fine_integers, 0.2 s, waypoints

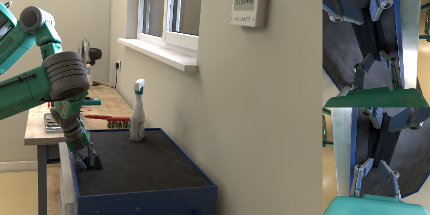R 435 -59 977, 38 13 -92, 92 0 38, 18. L 436 29 977, 37 -13 -92, -93 1 -37, 18. Base. Camera 300 -1352 1506, 29 93 -23, 96 -28 6
43477,-5860,97722,20340,20805,5471,1805,43559,2883,97694,-20213,21011,-5334,1823,0,0,0

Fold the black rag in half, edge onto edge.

43315,-5884,98135,20336,20814,5457,1799,43409,2850,98071,-20234,21012,-5328,1827,5,5,1
